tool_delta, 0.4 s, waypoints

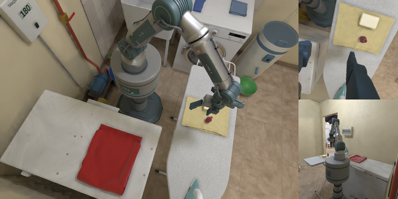R 330 830 284, 0 100 0, 95 0 -31, 80. Camera 1092, 2 92 39, 100 -2 0

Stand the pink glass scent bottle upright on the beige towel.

R500502502501500500500
